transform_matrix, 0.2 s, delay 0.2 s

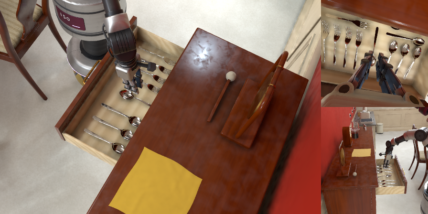R 381 452 124, 0 17 -98, 100 2 0, 18. Camera 906 733 1274, -39 -12 -91, -46 88 8
matrix: -0.016 1.000 -0.003 0.381 0.985 0.016 0.174 0.452 0.174 -0.001 -0.985 0.124; gripper: 0.018

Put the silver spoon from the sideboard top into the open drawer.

matrix: -0.068 0.998 -0.015 0.377 0.983 0.070 0.170 0.475 0.171 -0.003 -0.985 0.057; gripper: 0.036
